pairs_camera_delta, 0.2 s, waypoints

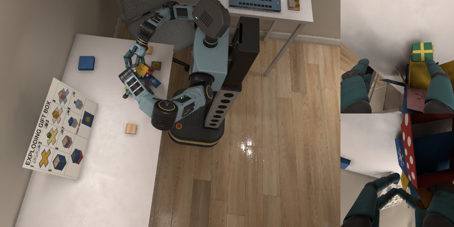R -218 -255 1383, -48 79 37, 80 57 -19, 45, tips 19 -2 128, 19 59 130, -19 6 128, -19 -7 129. L -158 -131 1364, 14 16 98, -80 -57 20, 112, tips 19 66 131, 19 -66 131, -19 -66 131, -19 91 116. Base. Camera 2118, 2 -37 -93

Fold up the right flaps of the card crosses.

R: position x=-1 y=+3 z=+1 rotation rx=+0.3 ry=+1.1 rz=+1.4 grip=-1 thumb thumb_x=+0 thumb_y=+0 thumb_z=+0 index index_x=+0 index_y=+0 index_z=+1 middle middle_x=+0 middle_y=-5 middle_z=-3 ring ring_x=+0 ring_y=+5 ring_z=-2 | L: position x=+2 y=-1 z=+2 rotation rx=-1.0 ry=-0.2 rz=+1.5 grip=-1 thumb thumb_x=-1 thumb_y=+0 thumb_z=+0 ring ring_x=+0 ring_y=-3 ring_z=+3 | base forward=+1 left=+0 turn_left=+0.0
